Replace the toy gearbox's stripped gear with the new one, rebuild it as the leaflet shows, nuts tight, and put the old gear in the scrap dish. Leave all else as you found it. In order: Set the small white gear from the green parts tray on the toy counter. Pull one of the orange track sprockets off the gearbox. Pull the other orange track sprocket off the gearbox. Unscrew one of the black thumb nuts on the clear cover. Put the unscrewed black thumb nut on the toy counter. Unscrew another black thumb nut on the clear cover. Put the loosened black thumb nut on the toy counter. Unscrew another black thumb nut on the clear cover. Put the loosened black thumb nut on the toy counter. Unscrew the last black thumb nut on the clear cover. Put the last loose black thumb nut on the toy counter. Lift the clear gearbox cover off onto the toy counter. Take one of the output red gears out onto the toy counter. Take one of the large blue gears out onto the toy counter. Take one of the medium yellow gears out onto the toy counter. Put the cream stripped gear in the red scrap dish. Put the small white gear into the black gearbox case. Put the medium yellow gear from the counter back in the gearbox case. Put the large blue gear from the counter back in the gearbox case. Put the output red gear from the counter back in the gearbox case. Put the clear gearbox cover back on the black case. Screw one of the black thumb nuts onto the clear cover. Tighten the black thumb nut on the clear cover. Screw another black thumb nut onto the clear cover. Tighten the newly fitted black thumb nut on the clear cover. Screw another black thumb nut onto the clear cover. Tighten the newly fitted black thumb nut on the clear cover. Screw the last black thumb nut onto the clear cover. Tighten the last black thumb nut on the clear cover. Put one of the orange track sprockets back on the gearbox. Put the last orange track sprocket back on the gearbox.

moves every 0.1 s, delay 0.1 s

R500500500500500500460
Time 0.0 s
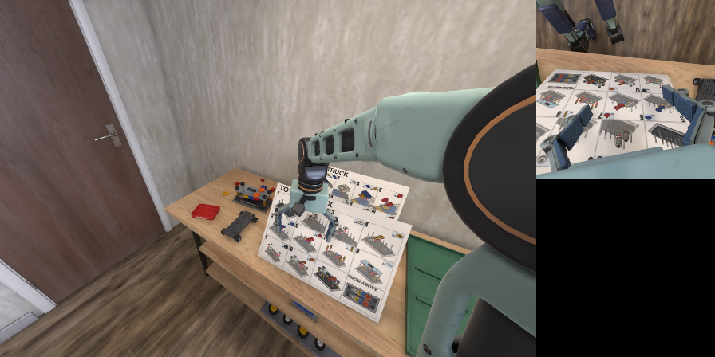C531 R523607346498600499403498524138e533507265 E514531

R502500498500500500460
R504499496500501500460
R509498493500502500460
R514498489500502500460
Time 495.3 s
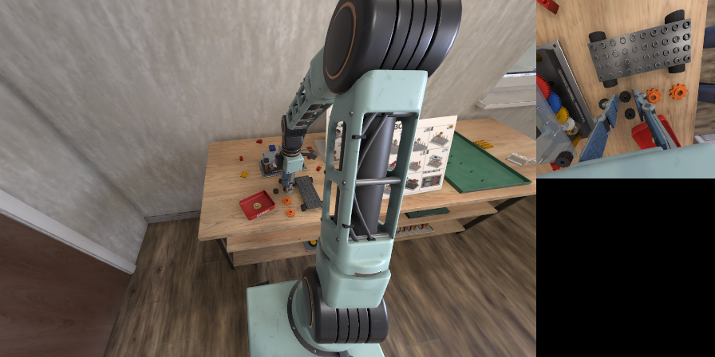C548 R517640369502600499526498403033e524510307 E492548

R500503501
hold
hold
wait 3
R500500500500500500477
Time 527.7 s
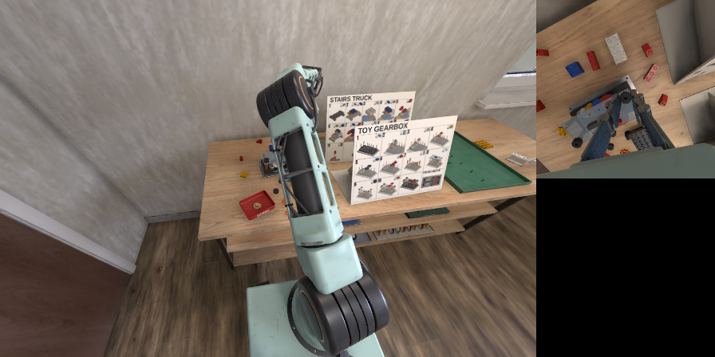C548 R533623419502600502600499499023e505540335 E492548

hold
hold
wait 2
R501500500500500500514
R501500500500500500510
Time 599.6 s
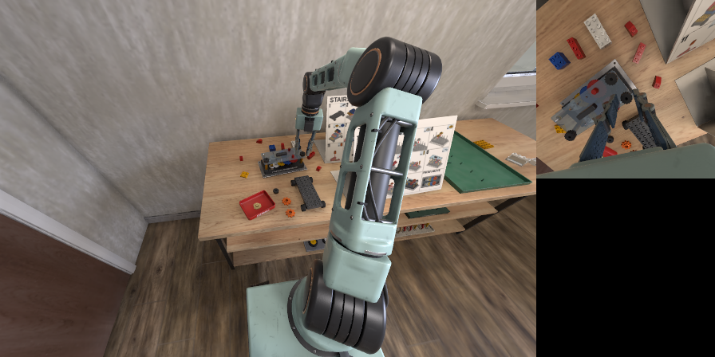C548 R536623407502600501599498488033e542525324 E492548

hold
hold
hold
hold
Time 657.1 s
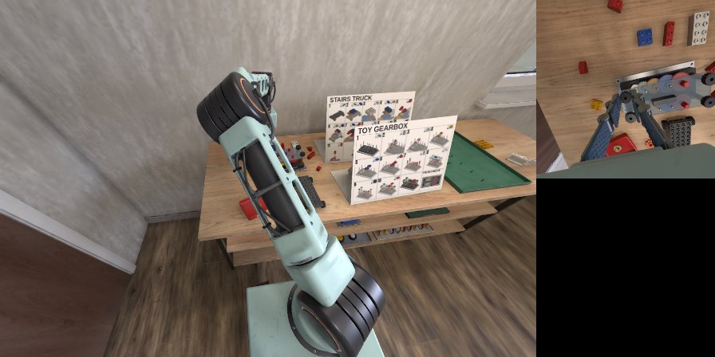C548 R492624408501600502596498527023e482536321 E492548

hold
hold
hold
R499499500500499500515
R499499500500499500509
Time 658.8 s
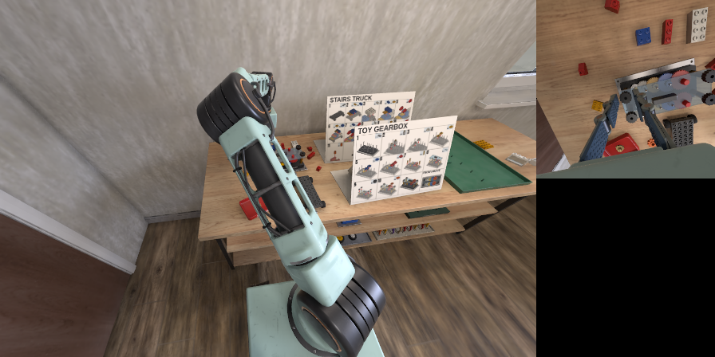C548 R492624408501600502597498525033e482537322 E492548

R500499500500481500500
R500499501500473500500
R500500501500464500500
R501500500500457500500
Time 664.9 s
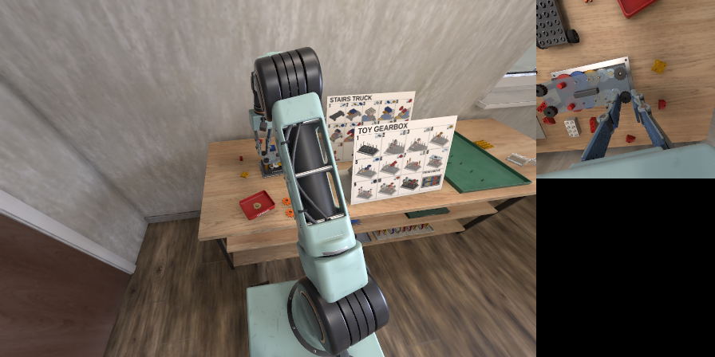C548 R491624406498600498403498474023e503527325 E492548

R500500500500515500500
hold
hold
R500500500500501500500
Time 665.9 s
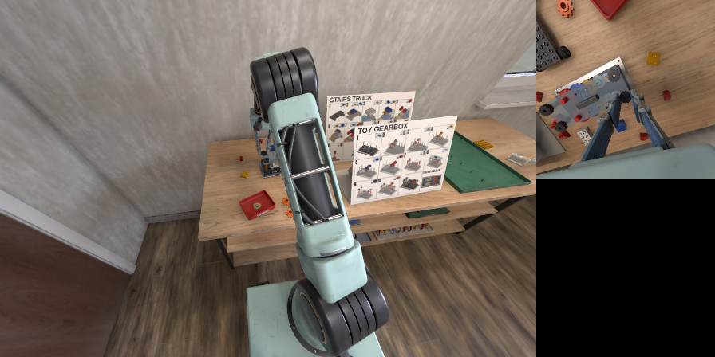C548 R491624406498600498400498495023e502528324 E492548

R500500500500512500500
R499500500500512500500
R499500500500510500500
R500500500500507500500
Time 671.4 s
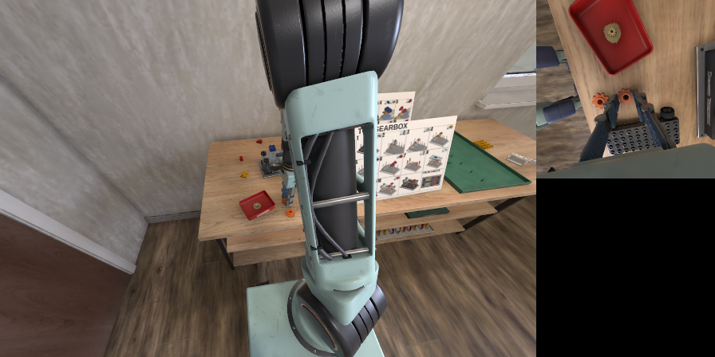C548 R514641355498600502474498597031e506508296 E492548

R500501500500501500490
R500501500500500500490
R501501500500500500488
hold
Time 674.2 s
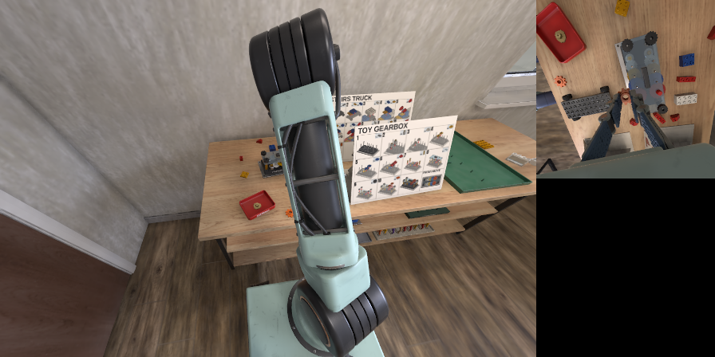C548 R519615397498600500475499597020e504518313 E492548

R503498537
R501502530
R499505522
R500505514
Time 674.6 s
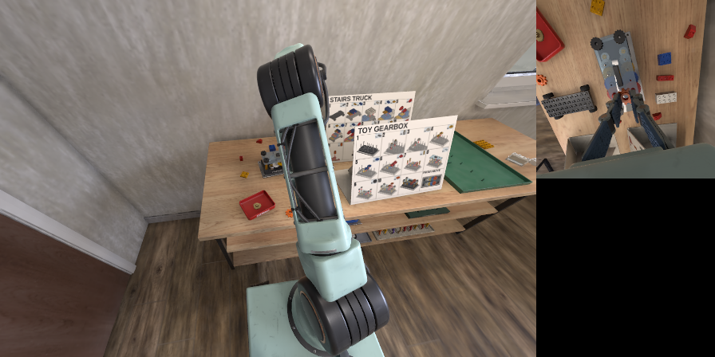C548 R520615411498600500475499597020e506528326 E492548

R501503509
R500502505
R499503502
R500504500
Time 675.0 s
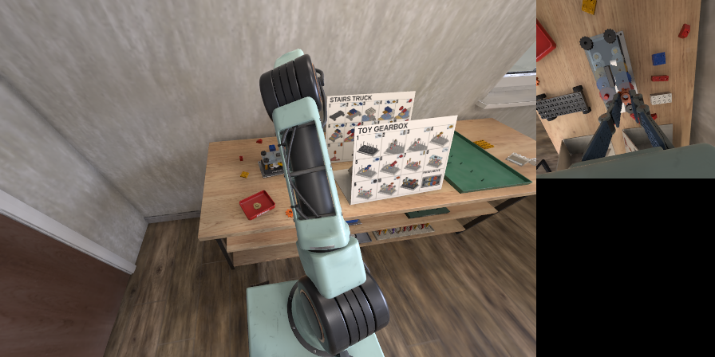C548 R520616415498600501475498597020e506532330 E492548

R500506500
R500506500
R500506500
R499504500
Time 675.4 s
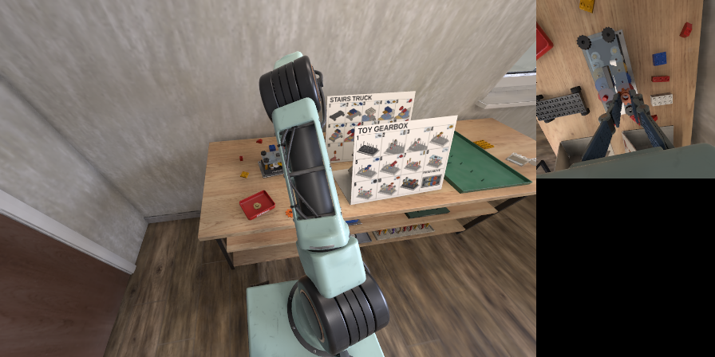C548 R520619415498600501475498597020e506532330 E492548

R499503500
hold
hold
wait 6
R500501501
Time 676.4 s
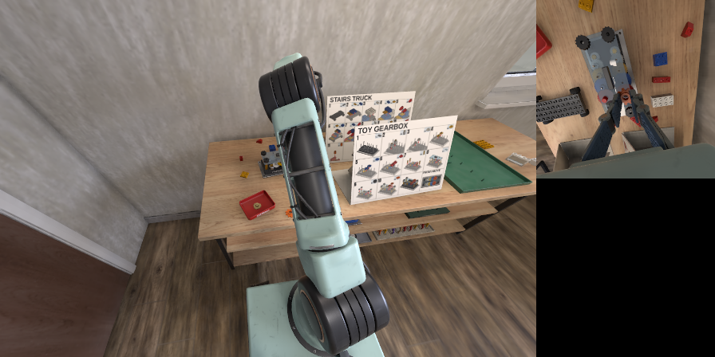C548 R520620415498600501475498597020e506533330 E492548

R500502501
R500503500
R500503500
R500503500
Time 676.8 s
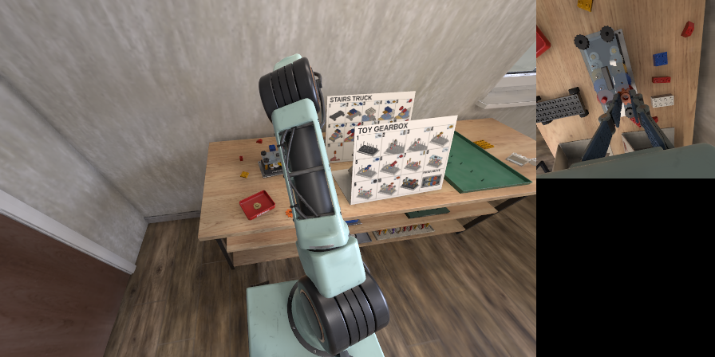C548 R520621415498600501475498597020e506533331 E492548

hold
hold
hold
hold
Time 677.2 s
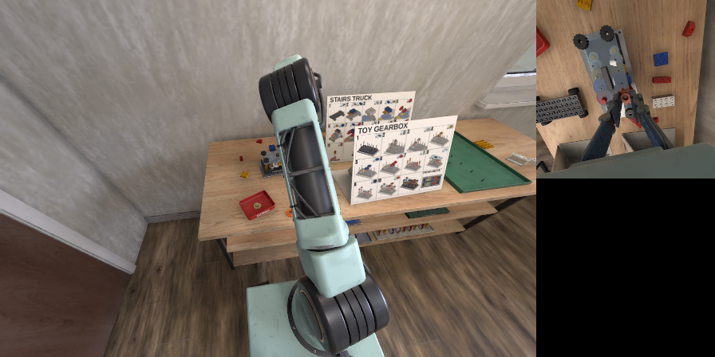C548 R520621415498600501475498597020e506533331 E492548

hold
R500501500
hold
R500502500
R500502500
R500503501
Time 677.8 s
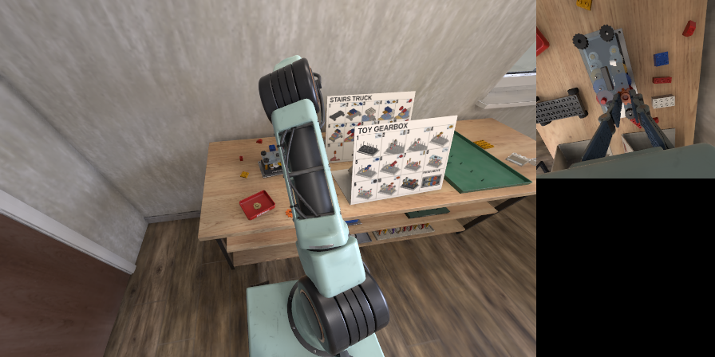C548 R520622415498600501475498597020e506533331 E492548

hold
R500502500
R500503500
R500503500
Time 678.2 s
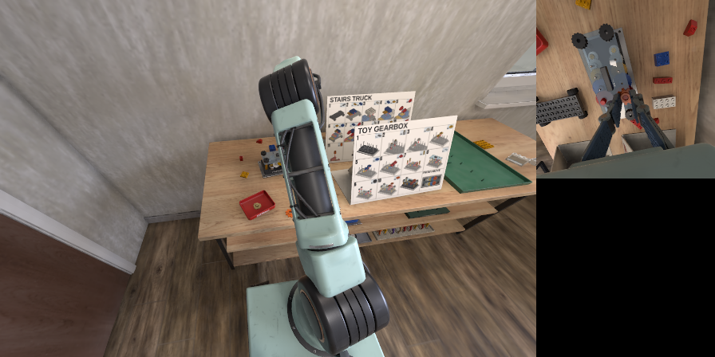C548 R520623415498600501475498597020e506534331 E492548

R500503500
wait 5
R500502500
R500501500
R500499500
hold
R500499500
hold
hold
hold
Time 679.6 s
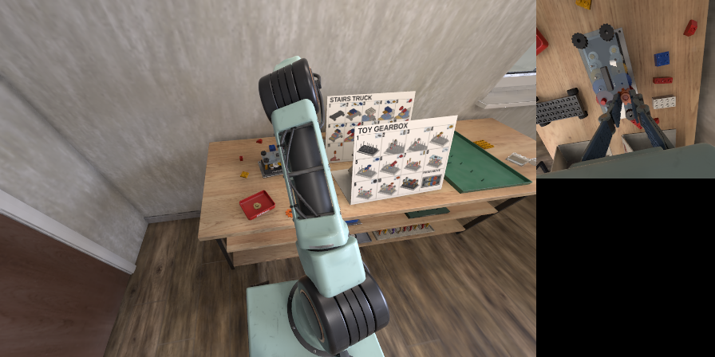C548 R520623415498600501475498597020e506534331 E492548

hold
R500499500
hold
R500499500
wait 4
R500501500
R500502500
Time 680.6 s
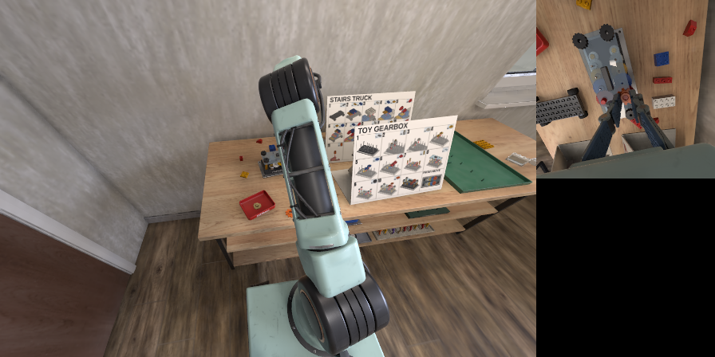C548 R520622415498600501475498597020e506533331 E492548

hold
hold
hold
R500500500500500500515
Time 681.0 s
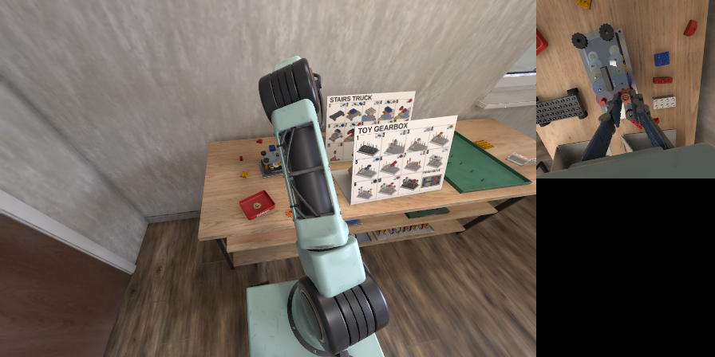C548 R520623415498600501475498597020e506534331 E492548

R500500500500500500510
hold
hold
hold
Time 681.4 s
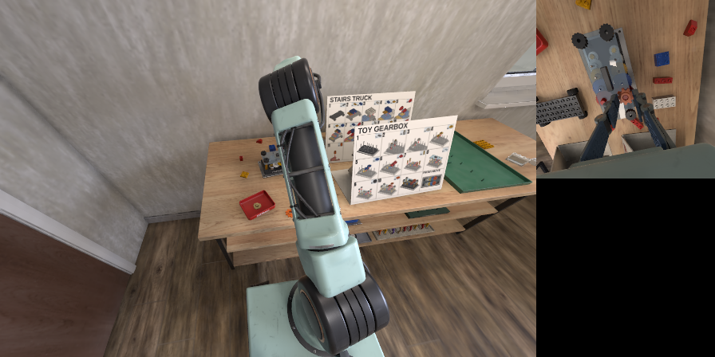C548 R520623415498600501475498597030e506534331 E492548

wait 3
R500496500
R500492499
R499489495
R497489489
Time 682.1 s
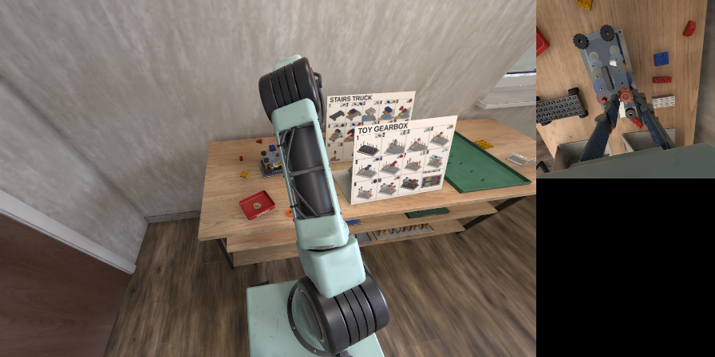C548 R520621415498600501475498597030e506533331 E492548

R496493477
R495497466
R494499460
R494500457
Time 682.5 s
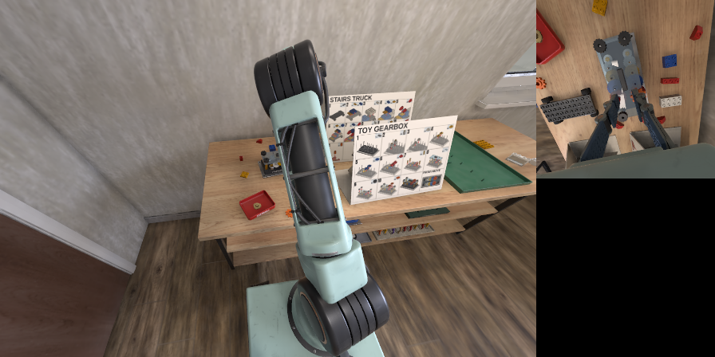C548 R518618405498600502475498597030e504525322 E492548

R495500456e496476467
R496500457
R497501458
R497502458
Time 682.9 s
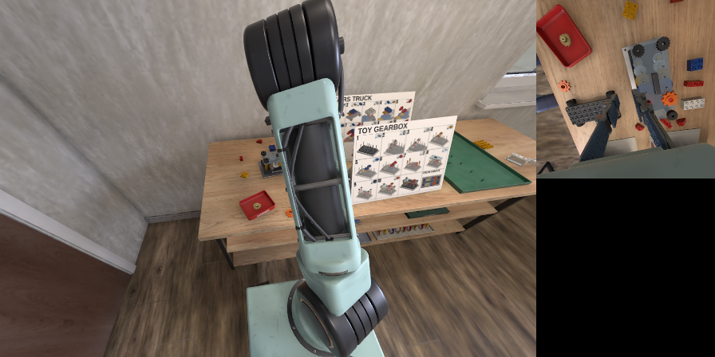C548 R516618386498600502475497597030e503514307 E492548

R497504458
R498507459
R499509460
R499510461
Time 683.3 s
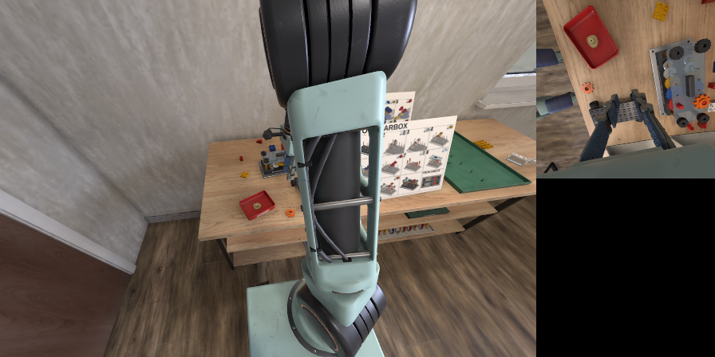C548 R515620368498600502475498597030e507506293 E492548

R500513462
R502516462
R504519466
R505522471
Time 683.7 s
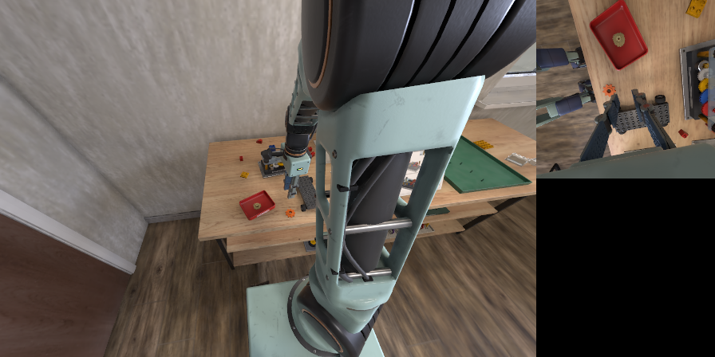C548 R515626351498600502475498597030e514502282 E492548

R503523480
R501521490
R501517496
R501511499
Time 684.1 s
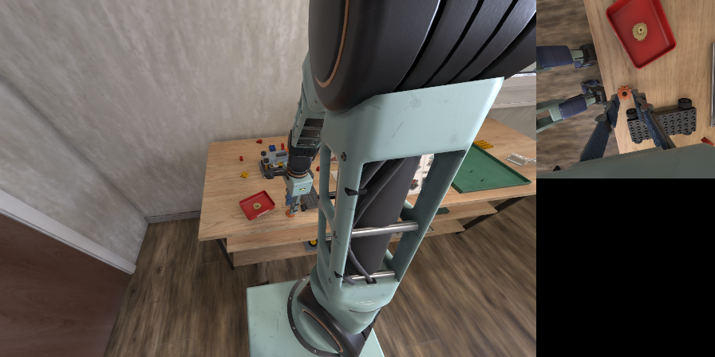C548 R516636341498600501475498597030e513502283 E492548

R500506500
R500503500
R500504500
R500505500
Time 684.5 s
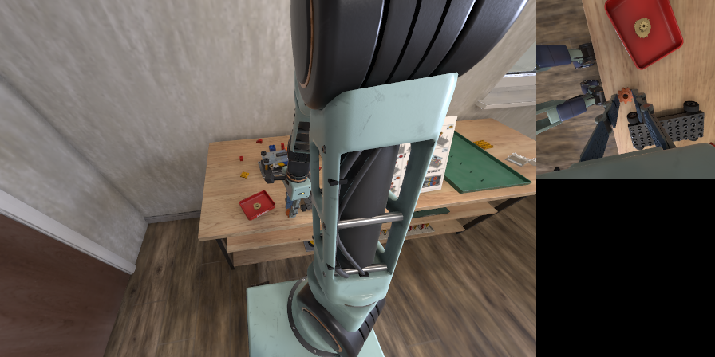C548 R516639341498600501475498597030e512503286 E492548

R500504500
R500503499
hold
R500501500
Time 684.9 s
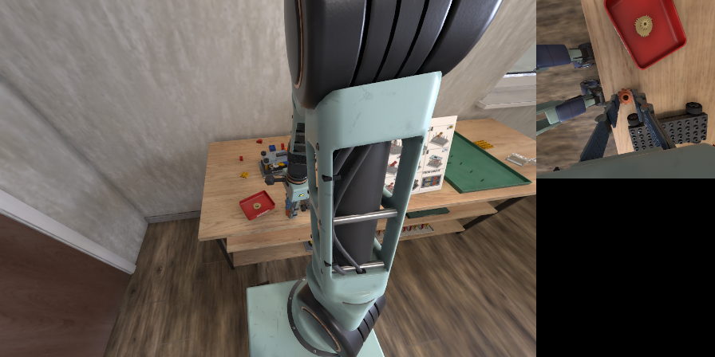C548 R516641341498600501475498597030e511504287 E492548

hold
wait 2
R500501500500500500490
R500501500500500500490
R500501500500500500490
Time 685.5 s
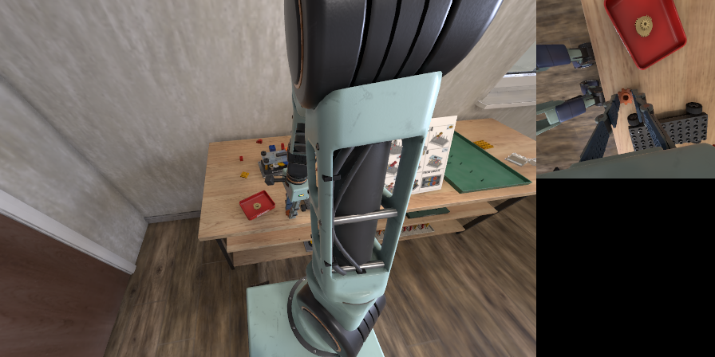C548 R516641341498600501475498597022e511504287 E492548

R500501500500500500490
hold
hold
hold
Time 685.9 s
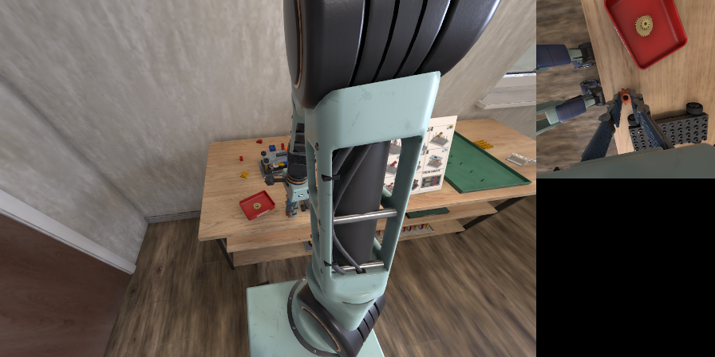C548 R516641341498600501475498597020e511504288 E492548

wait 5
R500497500
R500493500
R500486501
R500480503
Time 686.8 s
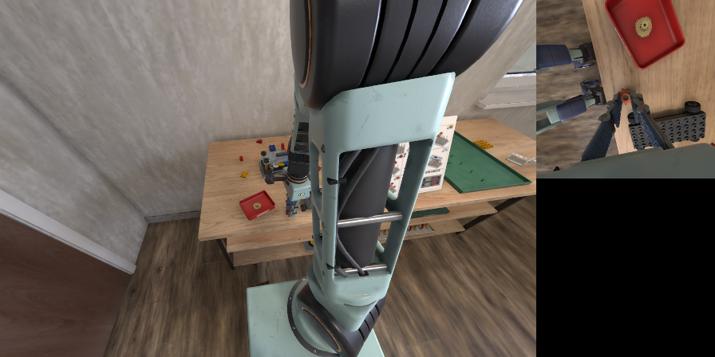C548 R516639341498600501475498597020e511503286 E492548

R499474509
R498473517
R499478527
R500484534
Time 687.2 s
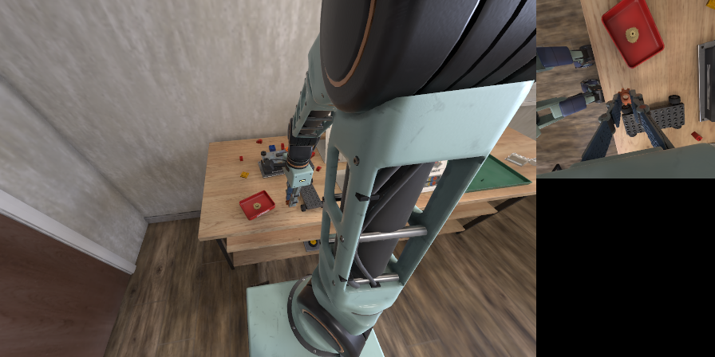C548 R516628347498600501475498597020e516501281 E492548

R500487538
R501488539
R501490539e484511524
R501491540
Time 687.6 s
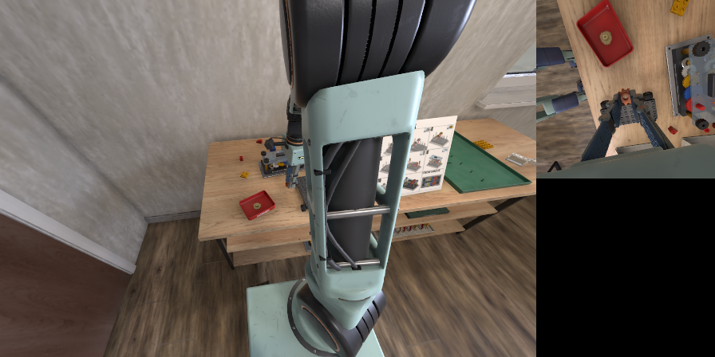C548 R516622363498600500475499597020e510504290 E492548

R503490540
R507489540
R510490538
R512492536
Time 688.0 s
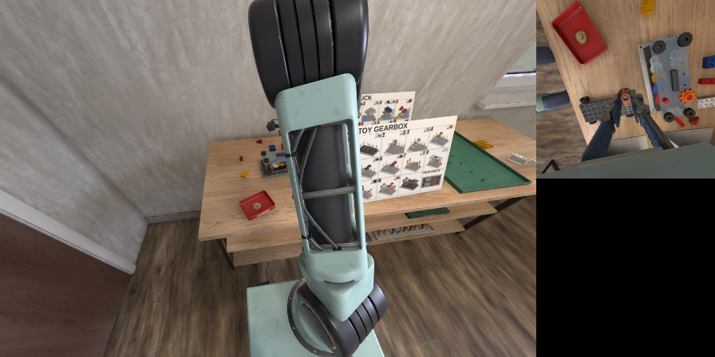C548 R518617381498600500475499597020e505510302 E492548

R511494535
R509497534
R505501530
R501504525
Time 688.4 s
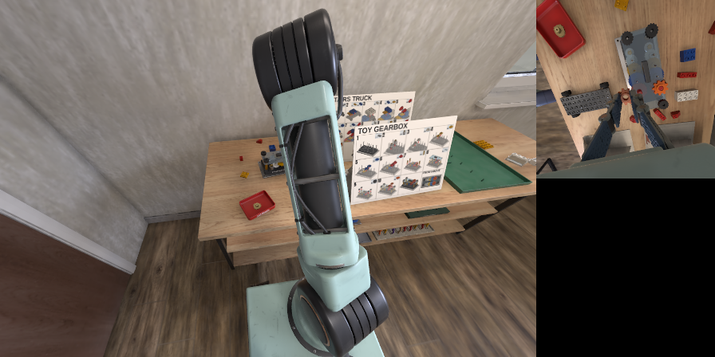C548 R523615396498600500475499597020e505518314 E492548

R500504517
R500503510
R500502505
R500502501
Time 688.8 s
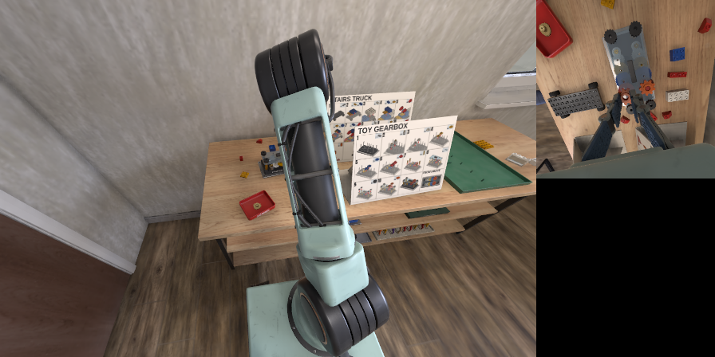C548 R523617403498600501475499597020e505523321 E492548

R500503500
R500505500
R500506500
R500506500
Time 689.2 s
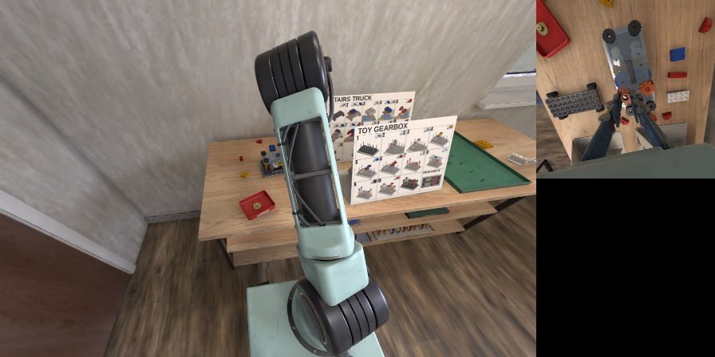C548 R523619403498600501475499597020e505524321 E492548

R500504500
R500502500
hold
hold
hold
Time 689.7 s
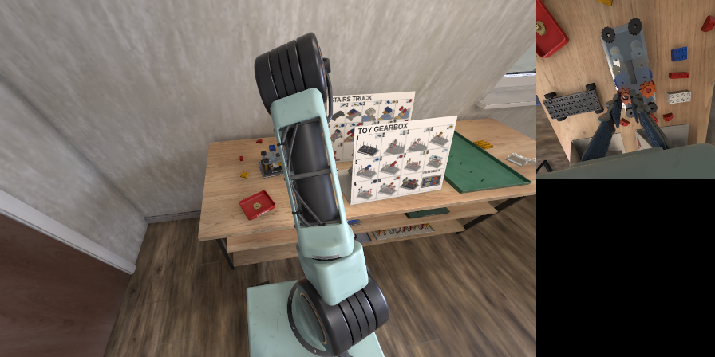C548 R523620403498600501475498597020e505524322 E492548

R500500500
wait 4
R500501500
R500502500
R500502500
R500502500
R500502500
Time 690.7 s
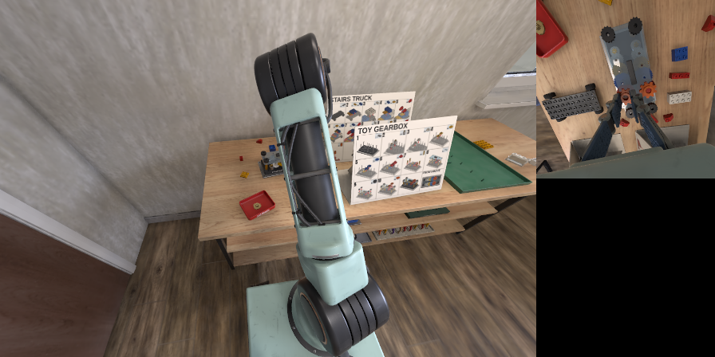C548 R523621403498600501475498597020e505524322 E492548

hold
hold
hold
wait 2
R500501501
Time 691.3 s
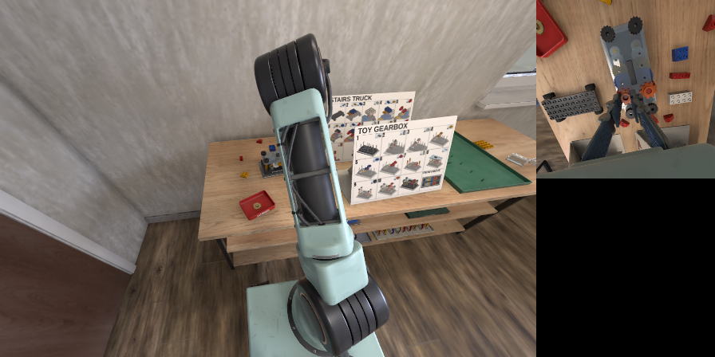C548 R523621403498600501475498597020e505524322 E492548

R500502501
R500502500
R500502500
R500503500
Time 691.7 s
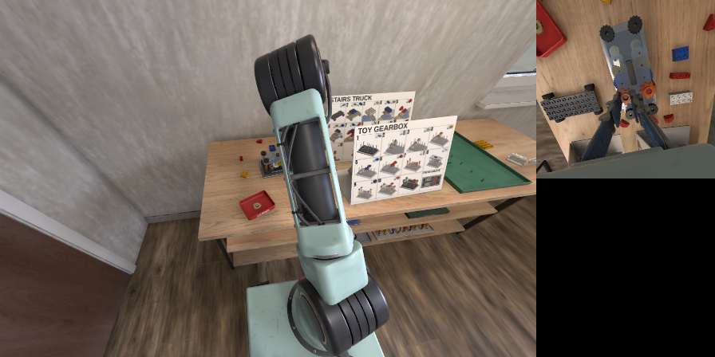C548 R523622403498600501475498597020e505525322 E492548

R500503500
R500503500
R500503500
hold
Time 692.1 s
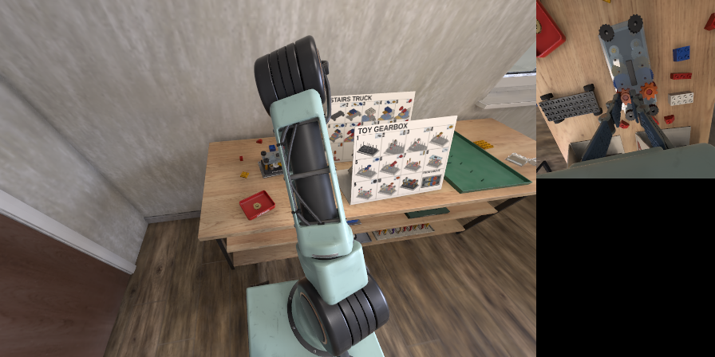C548 R523623403498600501475498597020e505525323 E492548

R500503500
R500503500
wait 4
R500502500
R500500500
R500499500
R500498501
hold
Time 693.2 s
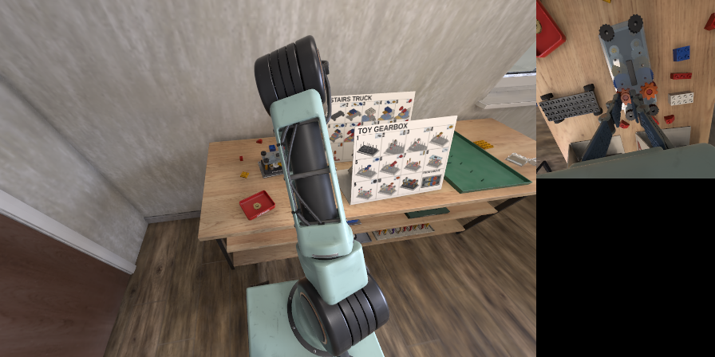C548 R523623403498600501475498597020e505525323 E492548

hold
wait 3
R500500500
R500501500
hold
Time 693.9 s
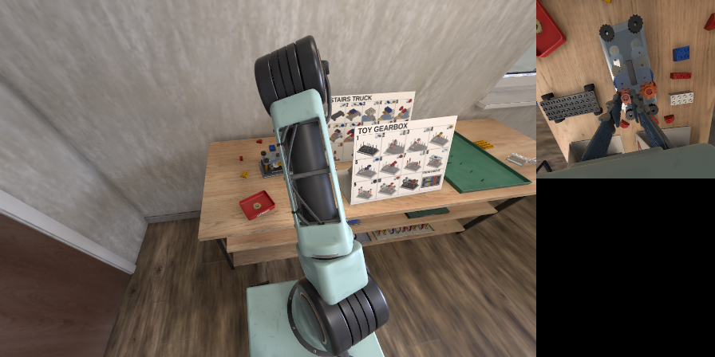C548 R523623403498600501475499597020e505525323 E492548

hold
hold
R500500500500500500514
R500500500500500500511
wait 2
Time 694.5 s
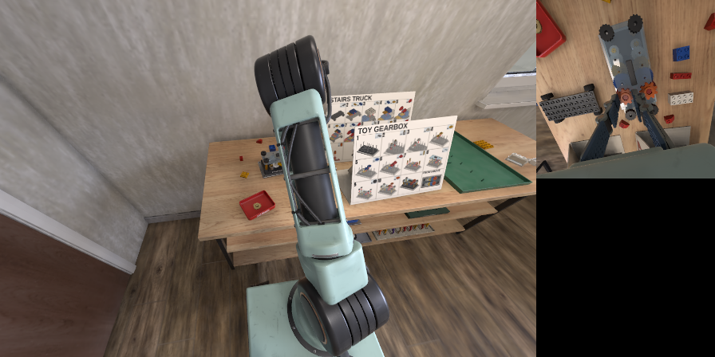C548 R523623403498600501475499597032e505525323 E492548

hold
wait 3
R500497500
R500493500
R500486500
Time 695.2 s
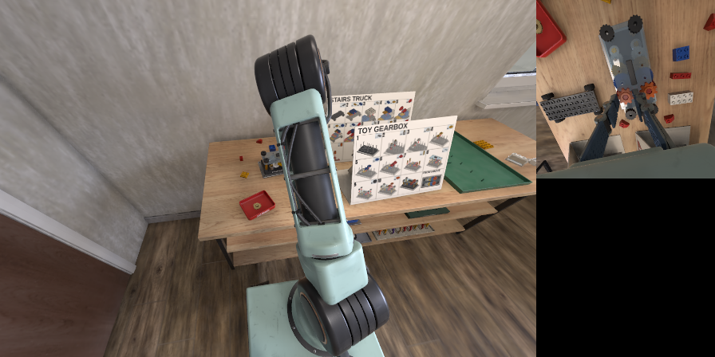C548 R523622403498600501475499597031e505525322 E492548

R500480499
R499479496
R497482493
R497487494
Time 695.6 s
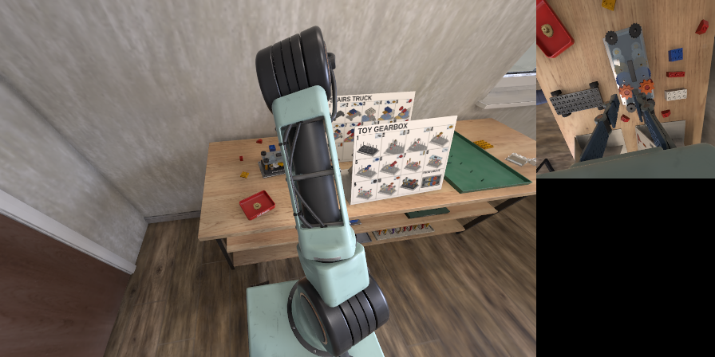C548 R523614402498600501475498597031e506522320 E492548

R498492495500500500500
hold
hold
R500500500
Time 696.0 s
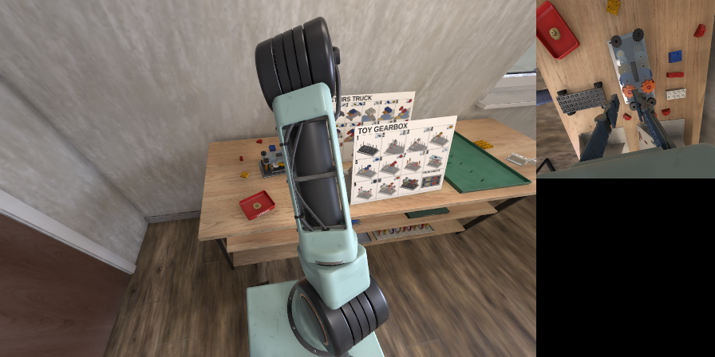C548 R522611400498600501475498597031e506520317 E492548

hold
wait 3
R499498498500499500540
R498495495500497500540
R497491489500495500540
